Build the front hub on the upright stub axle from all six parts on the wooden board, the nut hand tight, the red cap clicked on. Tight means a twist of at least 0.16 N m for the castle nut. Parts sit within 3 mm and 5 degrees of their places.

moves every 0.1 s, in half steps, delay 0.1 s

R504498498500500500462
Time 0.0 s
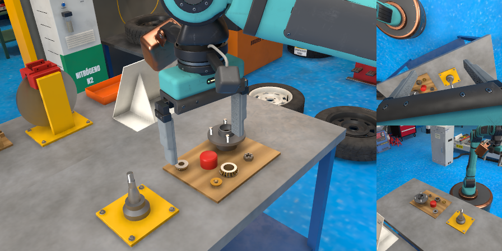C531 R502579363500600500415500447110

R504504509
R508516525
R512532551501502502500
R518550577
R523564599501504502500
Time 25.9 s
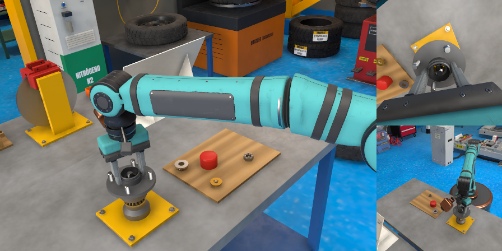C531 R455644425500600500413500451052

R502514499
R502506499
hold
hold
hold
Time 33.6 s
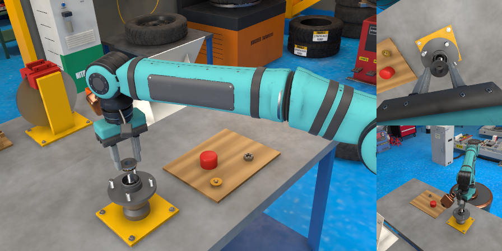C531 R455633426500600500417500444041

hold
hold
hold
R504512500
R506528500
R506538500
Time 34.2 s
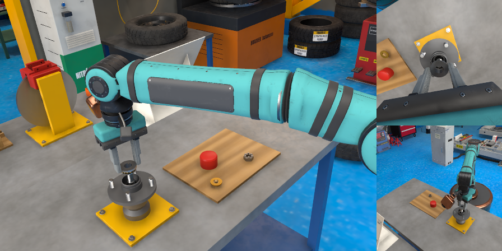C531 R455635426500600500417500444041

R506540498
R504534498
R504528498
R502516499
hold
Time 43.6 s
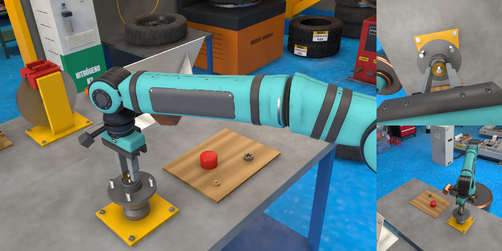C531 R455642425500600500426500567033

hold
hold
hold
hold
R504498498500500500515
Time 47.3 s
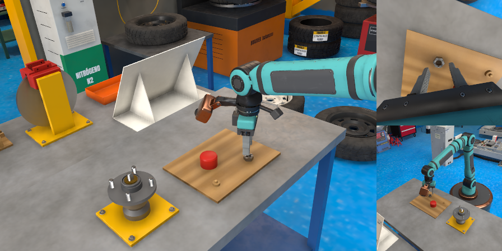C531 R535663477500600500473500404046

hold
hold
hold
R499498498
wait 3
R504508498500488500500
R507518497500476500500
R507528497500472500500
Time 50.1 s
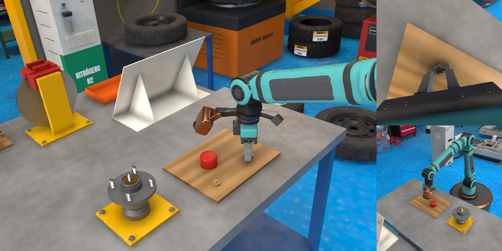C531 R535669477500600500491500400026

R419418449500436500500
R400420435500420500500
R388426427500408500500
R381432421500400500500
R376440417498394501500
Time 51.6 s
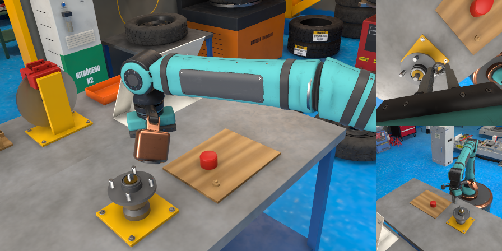C531 R471636435500600500598500520026

R430490455501460502500
R459504473501476502500
R481512486498486501500
R495514493
hold
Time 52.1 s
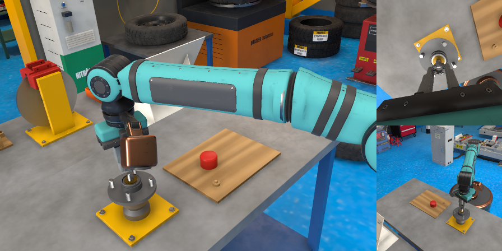C531 R455635425500600500586500552026

R502502499
hold
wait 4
R504496500
hold
hold
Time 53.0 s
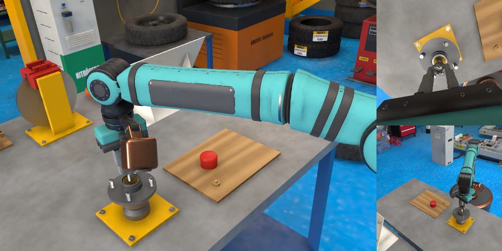C531 R455636425500600500585500552026

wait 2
R504504500
R505512502
R503516503
R503518503
R504516498
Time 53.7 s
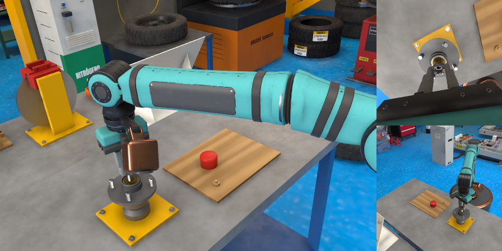C531 R455638425500600500585500552026

R504516498
R504512498
hold
R504500500502500499500
hold
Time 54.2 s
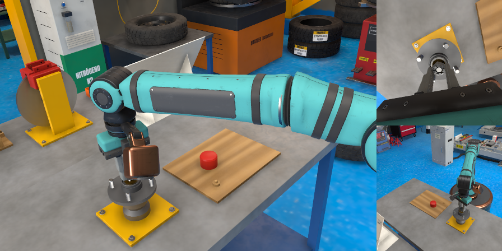C531 R455641425500600499585501552026

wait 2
R504500500502544499500
R504500500500590500500
R504500500500626500500
R504500500500640500500
R504500500500644500500
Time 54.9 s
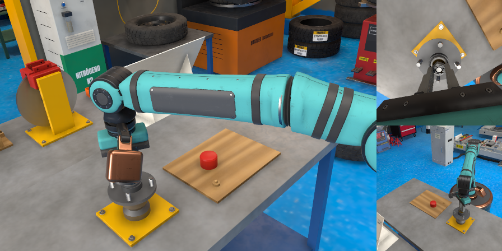C531 R455641425500600500598501519026

R505500502500646500500
R507500501500646500500
R507498501499648498500
R507498501499648498500
R508498499499648498500
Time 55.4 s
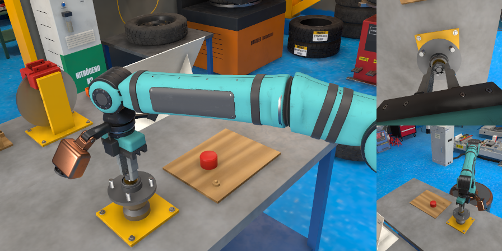C531 R454641425499600500569500428026

R508498499499648498500
R508498499499648498500
R510498498497648499500
R510498498497646499500
R510498498497646499500
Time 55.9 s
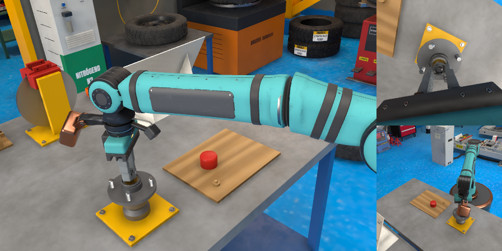C531 R454641426499600500475500403026

R510498498499646498500
R509498496499648498500
R507498497497648499500
R507498497497648499500
R507498495497646499500
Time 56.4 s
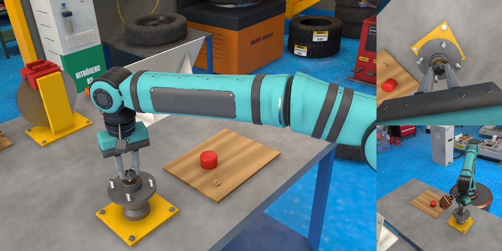C531 R455641426499600501405499470026

R507498495497646499500
R505498496497646499500
R505498496498648501500
R505498496498648501500
R503498497496648502500
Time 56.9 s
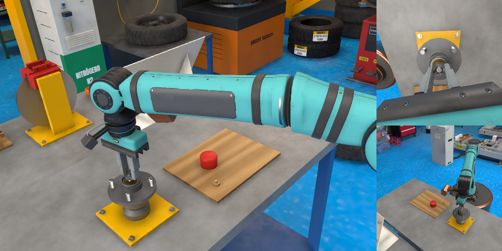C531 R455641426500600501424499565026

R503498497496646502500
R503498497498618501500
R503498497498574501500
hold
hold
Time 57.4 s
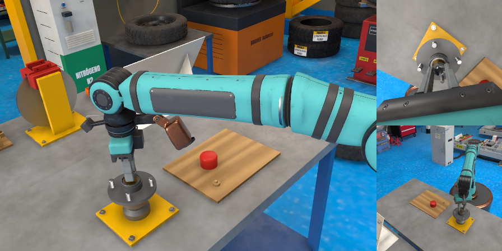C531 R455641425500600501502499600026

R501498497498504501500
hold
hold
R502498499498500501514
hold
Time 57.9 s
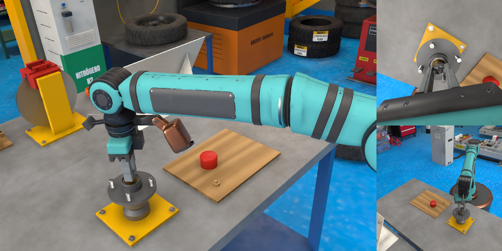C531 R455641425500600501508499600026

hold
R504496498
hold
R504496498501470502500
R503496501501426502500
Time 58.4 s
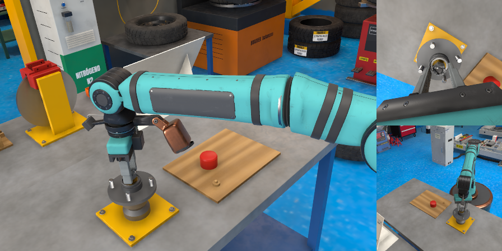C531 R455641425500600500508500600040

R503496501500386500500
R503496501500364500500
R502498499500354500500
R504498498501350502500
R504498498501350502500
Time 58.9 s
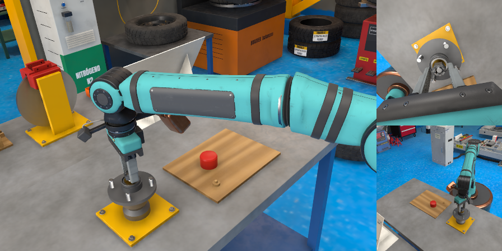C531 R455641426500600500441500581040

R504496498501350502500
R502496499503350501500
R502496499503350501500
R502498499501350502500
R504498498501350502500
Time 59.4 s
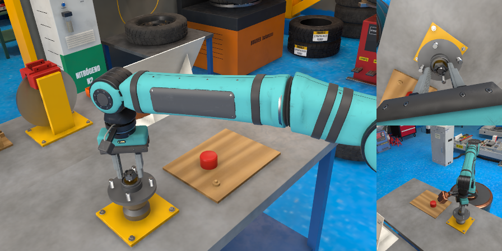C531 R455642425500600500401500490040

R504498498500350500500
R502496499501350502500
R502496499501352502500
R502496499501352502500
R504496498500350500500
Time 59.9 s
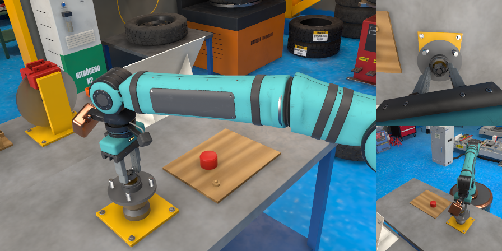C531 R455642425500600500458500409040

R504496498500350500500
R504496500500350500500
R503496501500350500500
R503498501500350500500
R502498499500350500500
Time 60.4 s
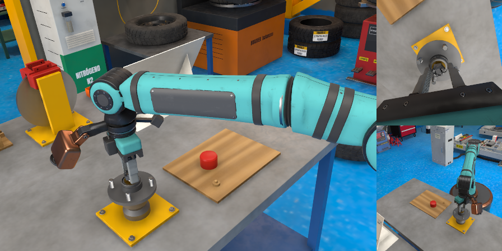C531 R455641425500600501557501418040

R504498498500350500500
R504496498500350500500
R504496498499350498500
R502496499499372498500
R502498499499416498500
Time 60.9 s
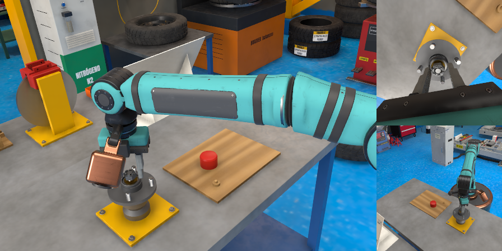C531 R455642425499600500600501508040

R503498501500458500500
hold
hold
hold
hold
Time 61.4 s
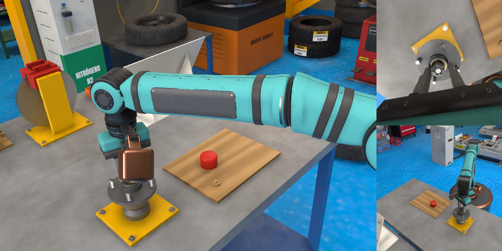C531 R455642425499600500590500543040

R502496499500500500460
hold
R504496498
hold
R506496500500522500500
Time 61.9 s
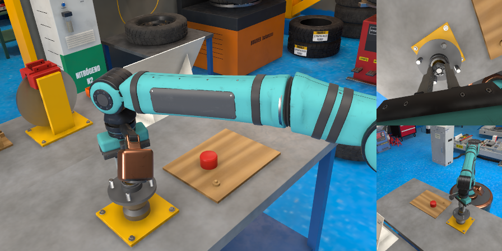C531 R455642425499600500590501544026

R504496498500564500500
R504496498500606500500
R504496498500634500500
R504496498500646500500
R504496498500650500500
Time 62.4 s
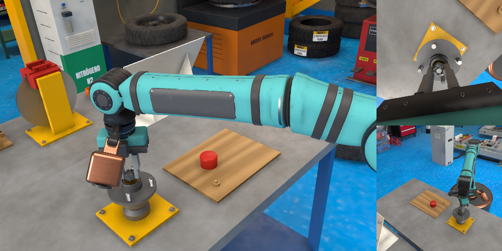C531 R455642425500600500599500489026

R504496498500650500500
R504496500498650501500
R506496500498650501500
R506496498498652501500
R506496498498652501500
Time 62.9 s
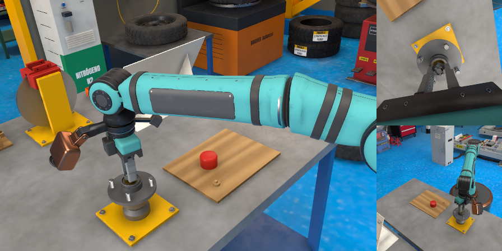C531 R454642425500600500542500409026

R506496498500652500500
R506496498500652500500
R506496498498652501500
R506494498498650501500
R505494496498650501500
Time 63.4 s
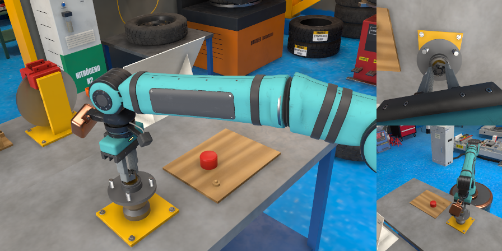C531 R455642426500600500442500418026

R505494496498650501500
R505494496498652501500
R505494496498652501500
R503494497498652501500
R503494497498652501500
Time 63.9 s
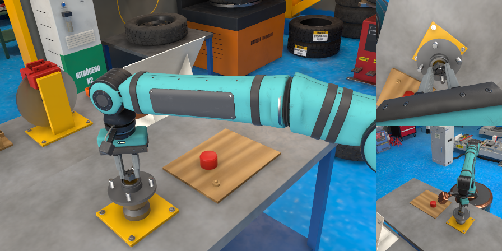C531 R455642426500600501400500508026

R503494497498650501500
R503494497498650501500
R503494497498650501500
R503494497499652503500
R501494497499638503500
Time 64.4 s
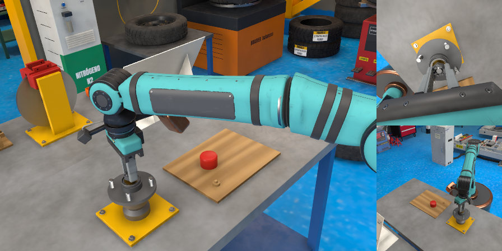C531 R455642426500600500447500585026

R501494497499596503500
hold
R501494497499522503500
hold
hold
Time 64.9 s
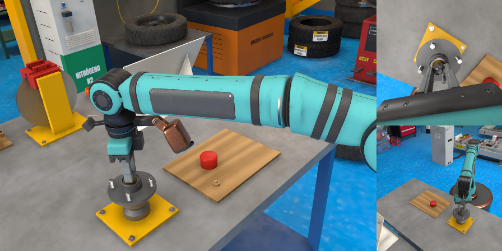C531 R455642425500600500507500600026

hold
hold
R501494497499500503514
hold
hold
R503496501500500500500
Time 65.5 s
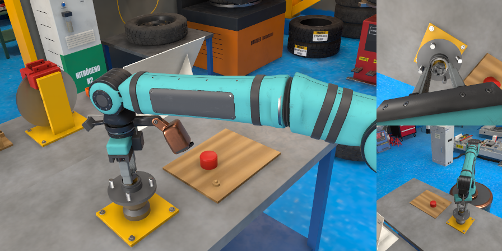C531 R455642425500600500507500600040

R503496501500486500500
R502496499500444500500
R502496499500402500500
R502498499500370500500
R503498501501358502500
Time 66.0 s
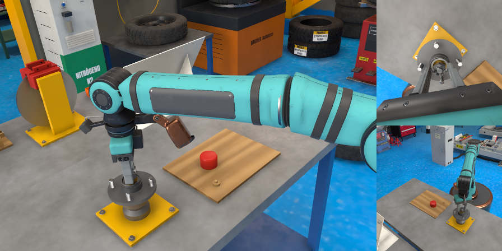C531 R455642425500600500484500599040

R502498499501352502500
R504496498503350501500
R504496498503350501500
R504496498503350501500
R504496498501350502500
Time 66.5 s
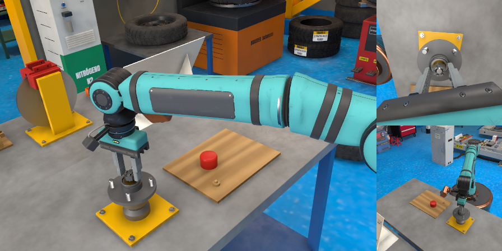C531 R455642425500600500408500539040

R504496498501350502500
R502496499501350502500
R502496499501350502500
R502496499500352500500
R504496498500352500500
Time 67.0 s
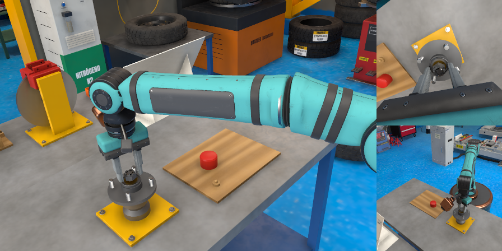C531 R455642425500600500420500440040

R504496498500350500500
R504496500501350502500
R503496501501350502500
R503498501500350500500
R503498501500350500500
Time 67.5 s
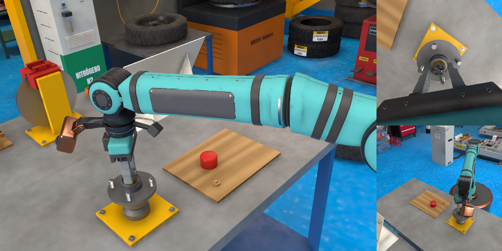C531 R455641425500600500511500401040

R502498499500350500500
R502496499498350501500
R504496498500350500500
R502498499500352500500
R502498499500352500500
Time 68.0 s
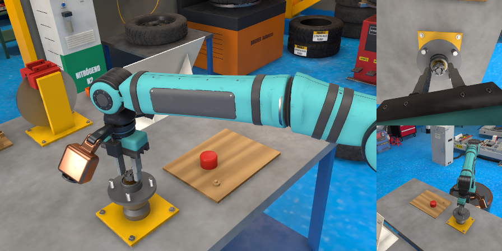C531 R455642425499600500591501459040

R502496499499358498500
R503496501499396498500
R502496499500440500500
hold
R504498498
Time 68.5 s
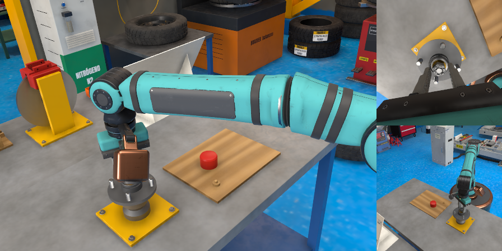C531 R455642425500600500591501541040

hold
hold
R502496499500500500460
hold
hold
